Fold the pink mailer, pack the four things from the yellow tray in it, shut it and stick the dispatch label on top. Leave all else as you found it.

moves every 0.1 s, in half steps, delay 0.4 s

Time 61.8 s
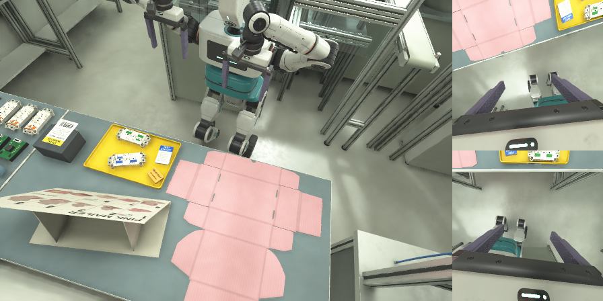C558 R455649463500600500408500539128e412617513 L528648410500600500408500539128e592615428

hold
B500500503
B500500510
B500500520
L502500500 B500500531
B500500541
R502500500 B500500549
B500500557
L502500500 B500500564
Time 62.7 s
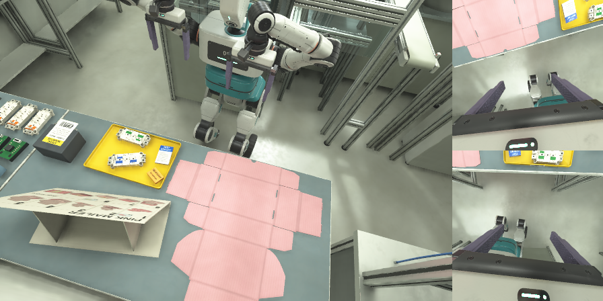C558 R459649459500600500406500534128e412617507 L534648410500600500406500533128e597615432

R501500498 B500500570
B500500574
B500500576
L500500502 B500500578
B500500579
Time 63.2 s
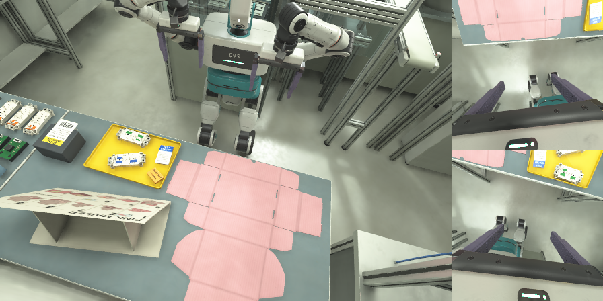C558 R475649445500600500401500512128e419617481 L559648414500600500401500511128e615616450

B500500578
B500500575
B500500571
B500500567
B500500561
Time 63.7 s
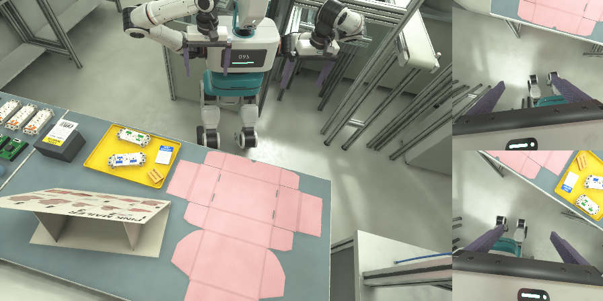C558 R500649432500600500402500482128e436617450 L589648428500600500402500482128e633616478

R498500500 B500500553
L500500498 B500500544
B500500535
L498500499 B500500526
B500500516
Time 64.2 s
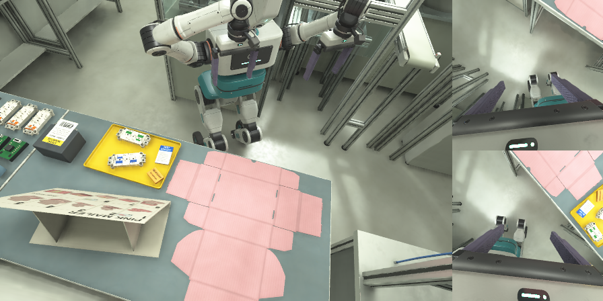C558 R522649427500600500409500458128e455617429 L610648445500600500409500458128e640616505

R498500500 L498500499
B507500500
B518500499
B529500500
B540500501
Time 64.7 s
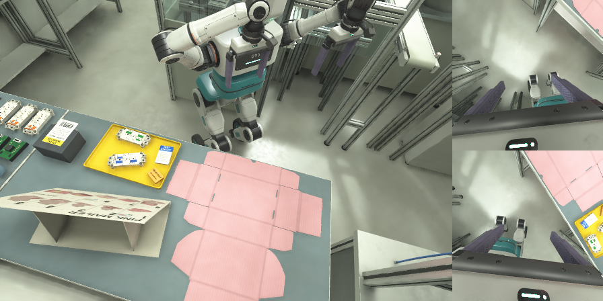C558 R530649427500600500413500451128e463617423 L615648452500600500413500451128e640616514

B549500501
B556500501
B561500500
B564500500
B565500501
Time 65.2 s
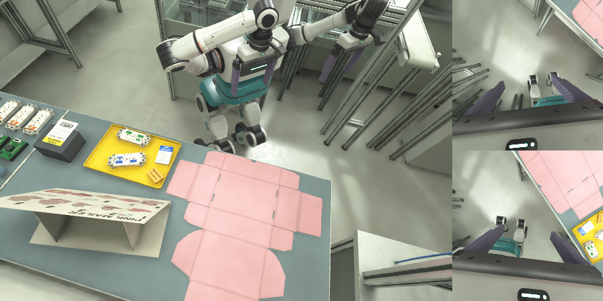C558 R538649412500600500413500451128e472617408 L624648437500600500413500451128e649616499

B563500501
B560500500
B555500500
B549500501
B540500501
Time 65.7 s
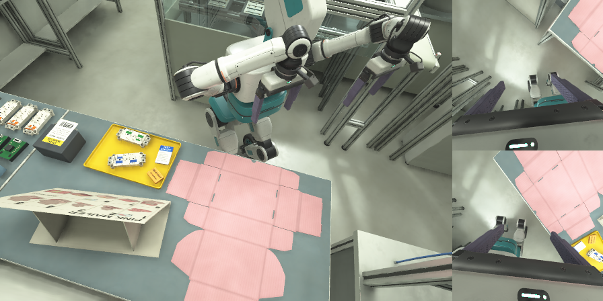C558 R555649382500600500413500451128e489617378 L641648407500600500413500451128e666616469

B529500500
B518500500
B507500499
B501500494
B499500484
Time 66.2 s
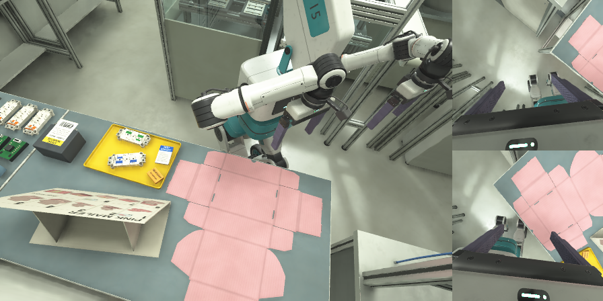C558 R568650360500600500413500451128e501617356 L654648385500600500413500450128e678616447

B500500472
R498500499 B500500461
L500500498 B500500452
B501500443
L498500499 B501500435
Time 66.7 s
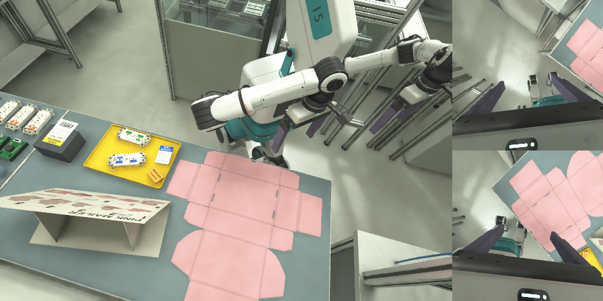C558 R564649359500600500411500455128e498617358 L651648380500600500411500455128e679616441

B500500429
R498500500 B500500426
B500500424
B500500423
B500500424
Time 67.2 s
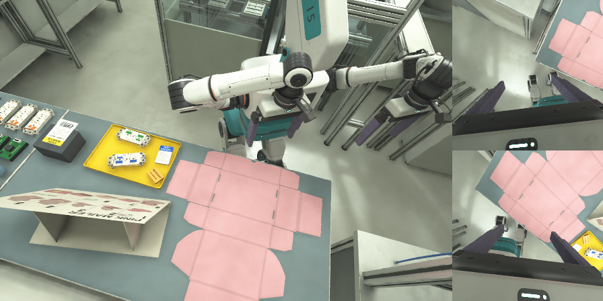C558 R543649362500600500403500476128e478617376 L633648363500600500403500476128e673616416

B500500427
B500500432
B500500438
B500500446
B500500456
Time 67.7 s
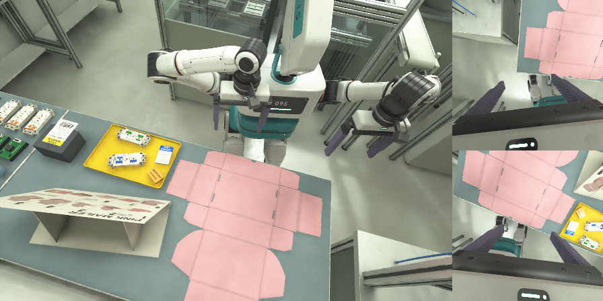C558 R518649373500600500400500505128e460617405 L604648348500600500400500504128e658615387

R502500500 L502500500 B500500466
B500500477
B500500488
R501500498 L502500501
hold
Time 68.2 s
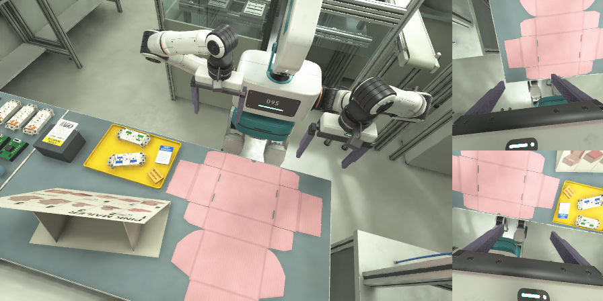C558 R504649384500600500403500524128e453617426 L584648343500600500403500524128e644615371

hold
hold
hold
R500496500 L500496500
R500484500e500484500 L500484500e500484500
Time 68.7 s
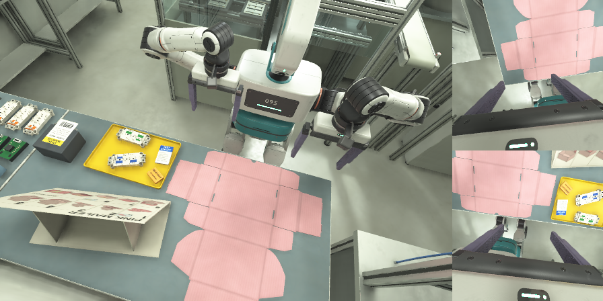C558 R503649385500600500403500526128e453617428 L582648343500600500403500526128e643616370

R500468500e500466500 L500468500e500466500
R500454500e500456500 L500454500e498456500
R500446500e504454499 L500446500e494454501
R500452500e502456500 L500452500e496456501
R500458500e500458500 L500458500e500458500
R500460500e500458500 L500460500e502460500
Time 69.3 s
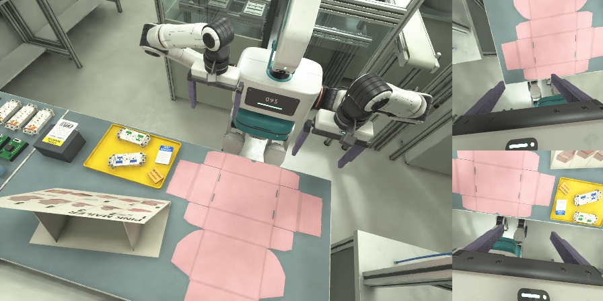C558 R503644385500600500403500526128e453611428 L582643343500600500403500526128e642609370

R500460500e500460500 L500460500e500460500
R500462500e500462500 L500462500e500460500
R500462500e500462500 L500462500e502462500
R500470500e496464501 L500470500e504464499
R500486500e494476501 L500484500e506476499
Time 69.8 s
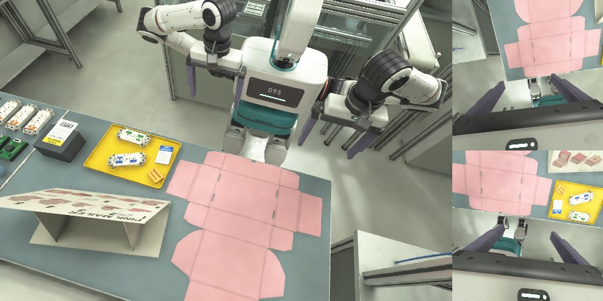C558 R503631385500600500403500526128e453599428 L582630343500600500403500526128e642598370

hold
hold
R500498500
hold
R502498500500500498460 L498500500500500502460
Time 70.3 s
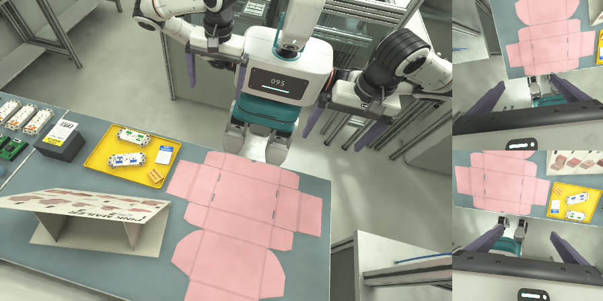C558 R503624385500600500403500526128e453592428 L582623343500600500403500526128e643590370

R544494494502516473460e497496513 L458498504510484524460e507498504
R601484484503536436460e482508521 L401492508524464556460e522510497
R622460479508550416500e469526516 L377472503536452574460e532528486
R615434474515554410500e461544509 L382450496543446576460e536544477
R599406468523554410460e465544507 L394424489550444572460e534546479
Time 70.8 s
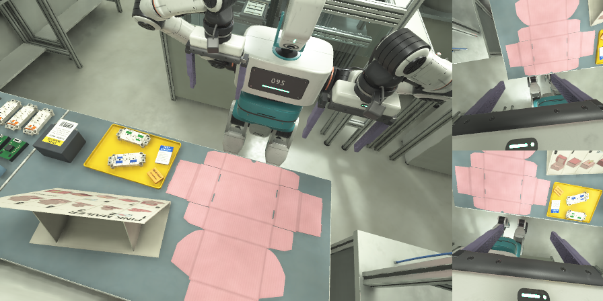C558 R504624385503600500404503527128e453592429 L580623343497600501403497524128e643590370

R586386463530552410460e469538509 L405404482556446571460e529540485
R568370459536548411460e476532510 L415388471562448567460e523536486
R552360452542544412460e481528507 L425380463567452564469e517532486
R536356444549540414471e485522499 L438378449572456561500e511528487
R523356441555534415500e491516496 L450376440576460560500e505526486
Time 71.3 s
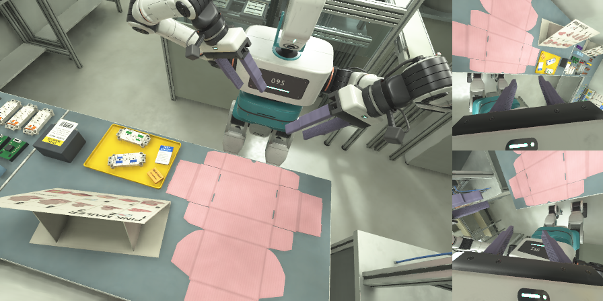C558 R533607378571571494452554569059e445600432 L550610342434573518426441468039e651599365

R507364435562530415500e496514493 L463382431580464557500e499524486
R492376426564524417500e499510488 L473392422584468556500e495522487
R480392418567520418500 L483408412587472553500e490520484
R472412410571518421500 L493426403588476551500e488516486
R464436404574514422500 L501446393588478551500e487514487
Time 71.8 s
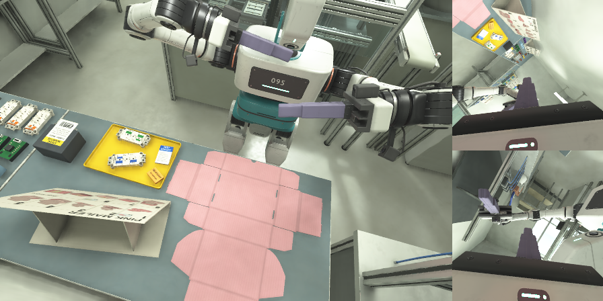C558 R545570364597507478520525595000e442604432 L533578329401514510485458410000e652606362

R455460400574512422500 L508468387590478548500e485512487
R447488393574512424500 L514494381591480546500
R445514394577512426500 L520518380591480546500
R440540397577514428500 L530544379591478544500
R439566402578516430500 L536568384593478543500
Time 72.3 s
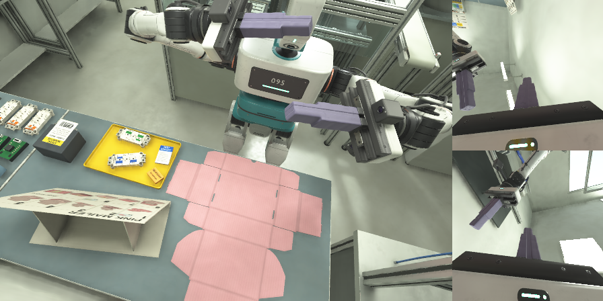C558 R538546340579464451524444579000e444605426 L530558304407471479509538408000e648609358

R435592411578518430500 L542592391592476541500e490508494
R432612422578520432500 L548614400592472539500e490512492
R430632439579524434500 L554634415589470538500e494512493
R430644459578528438500 L558640433585468535500e495512495
R452608481554522458500 L542604459559478523500e495508495
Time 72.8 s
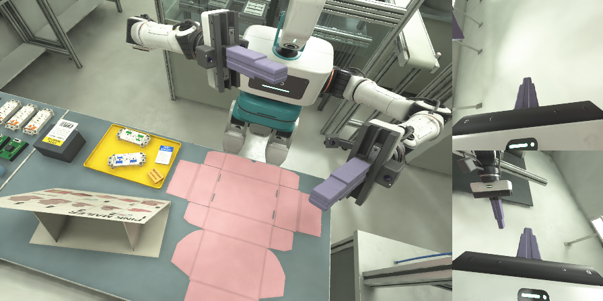C558 R522556312546470416474405520000e446607420 L538569272428473436491595470000e644611356

R480546493523510484500 L517544486525490508500
R496508499
hold
hold
hold
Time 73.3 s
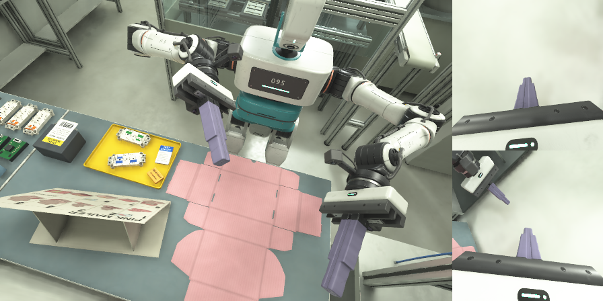C558 R506587300522510403430433478000e446609418 L550599254449508414463588530000e643614355

L500498500500500500500
R502498500
hold
hold
R474570502531516476500 L526566490534486512500
R448642506563532456500 L552634485568470525500
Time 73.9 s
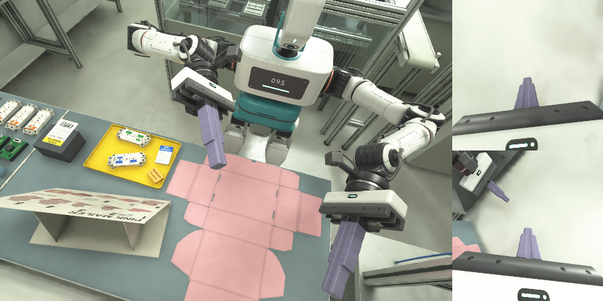C558 R506587300521511403430433477000e446609418 L551599254450509414463588531000e643614355

R441670512571538454500 L561664498578462524500e501516496
R444670522570540458500 L558662517575462521500e497512495
R449666537572540464500e510506481 L555658538575460519500e494516493
R456664548573542470500e514506474 L552656555576458515500e492518492
R461660561574542474500e517512467 L549646575574458509500e490516492
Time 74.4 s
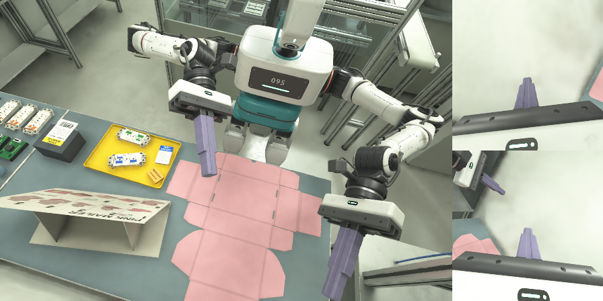C558 R499606301511536407414457473000e446611416 L558618253460531414447569550000e643616354

R467654576577544477500e518518465 L547638593575458504500e488516493
R474644597582544482500e523520459 L548624612576456498500e486516491
R481632601581540487500e525528457 L546608623575456494500e484518492
R477618551558528492500e528538452 L537588619568460490500e479520491
R474602494531514501500e533542451 L527568604559468488500e475520490
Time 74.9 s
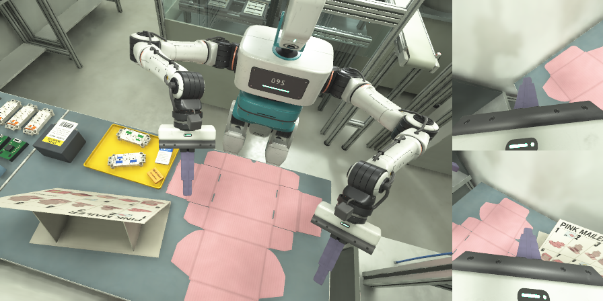C558 R487652314501586448400499497000e449614410 L572660267481579442418520554000e643621352

R481568480515506503500e528530462 L516542568539480491500
R491530488e512516483 L508518533519490495500
R495506495e503502495 L503504512
hold
hold
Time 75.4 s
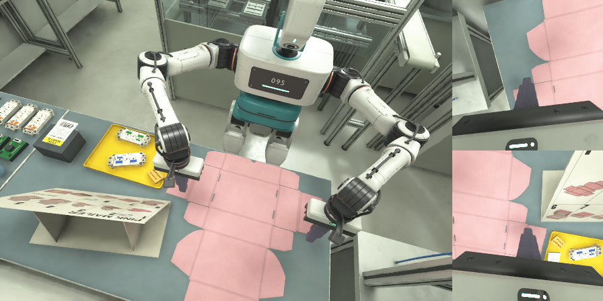C558 R480684327501600499403501524000e457624398 L582685297499600495404500527000e639626350

R500500500500500500500
R500500500 L502500500
R500500500 L516500498
R500508502 L530508495
R500542502 L522542497
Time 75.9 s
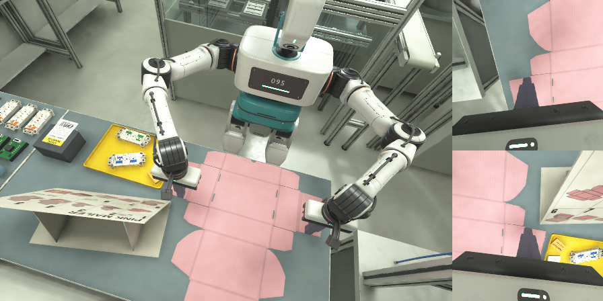C558 R479686326500600500403500525000e457624398 L583686300500600500403500524000e638627350

R498578500 L508578498
R498592500 L500592500
R500584500e495532497 L500586500e503532497
R500564500 L502564500500500500500
R500544500 L500542500
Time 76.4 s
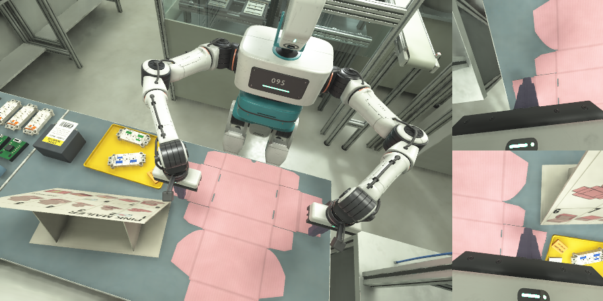C558 R479695326500600500403500524000e456628398 L587695299500600500403500524000e642631350

R500526500 L498524500
R502512500 L500512500
R514504497
R525502494 L500502500
R527500493
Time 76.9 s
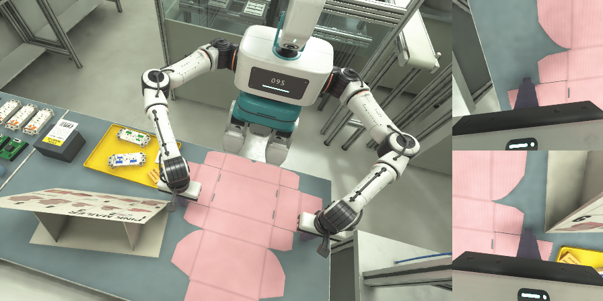C558 R479711326500600500403500525000e455635397 L587711299500600500403500525000e642638349

R523500494 L498500500
R516500496 L492500502
R509498496 L484500504
R504492499500500500500 L488494503
R504484499 L492486502
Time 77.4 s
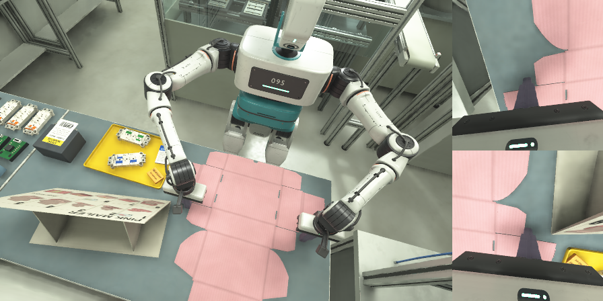C558 R484711325500600500403500524000e458635395 L587711299500600500403500524000e642638349

R508472498 L490470502
R514460497 L486458503
R523450494 L477450506
R535446492e520472489 L465448508
R547452489e527472485 L451454512
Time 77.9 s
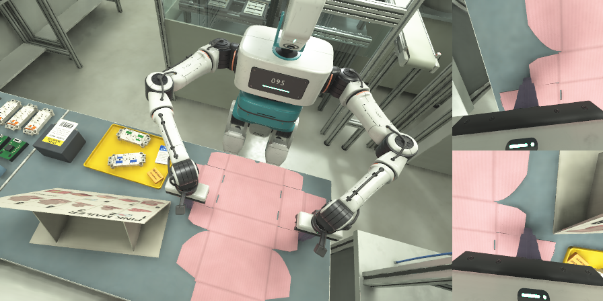C558 R485708325499600500403499525000e459634394 L585708299501600500403501524000e641637349

R556466484e535480481 L444464514
R562484483 L436484517e460488495
R568502482 L434500516e456492496
R564512483499500496500 L436510516501500504500
R558520486498500492500 L440520515502500510500
